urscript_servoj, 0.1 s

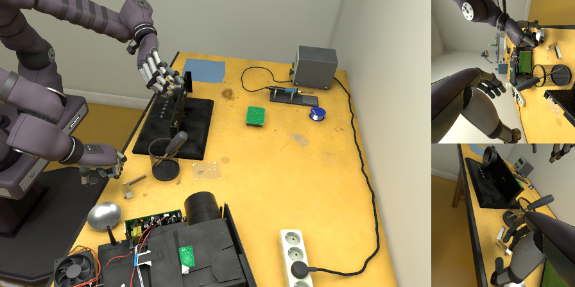R joints -2 3 1 129 17 24 -63, 458 -191 833, 0 0 -100, 68 73 0, 18, tips 15 18 121, 15 66 123, 6 35 80, -9 32 70, -22 32 63. L joints -81 54 -95 128 -70 -80 5, 595 25 1006, 75 -21 -62, 13 98 -17, 79, tips 15 5 140, 21 -89 141, 4 -89 141, -12 -90 136, -28 -92 121. Torso joints 380. Camera 823 -684 1493, -11 72 -69, 98 17 3
servoj([-0.0349, 0.0516, 0.0144, 2.2556, 0.3044, 0.4137, -1.1053]) # right
rq_move(215) # right
set_thumb([0.015, 0.018, 0.121]) # right
set_index([0.015, 0.066, 0.123]) # right
set_middle([0.006, 0.035, 0.080]) # right
set_ring([-0.009, 0.032, 0.070]) # right
set_little([-0.022, 0.032, 0.063]) # right
servoj([-1.4134, 0.9473, -1.6600, 2.2395, -1.2154, -1.3946, 0.0786]) # left
rq_move(78) # left
set_thumb([0.015, 0.005, 0.140]) # left
set_index([0.021, -0.089, 0.141]) # left
set_middle([0.004, -0.089, 0.141]) # left
set_ring([-0.012, -0.090, 0.136]) # left
set_little([-0.028, -0.092, 0.121]) # left
set_torso([0.380])

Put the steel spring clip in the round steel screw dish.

servoj([-0.0544, 0.0976, 0.0049, 2.2309, 0.2556, 0.3565, -0.9980]) # right
set_thumb([0.016, 0.018, 0.121]) # right
rq_move(77) # left
